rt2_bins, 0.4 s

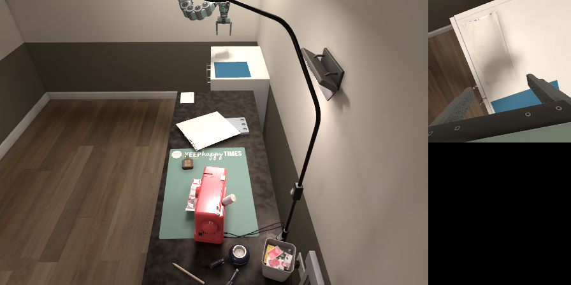R 485 7 213, 0 0 -100, 100 -9 0, 110. Base. Camera 386 -2606 1148, 0 76 -65, 100 -1 0

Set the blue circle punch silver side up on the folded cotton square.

0 128 128 162 128 128 128 1 128 128 128
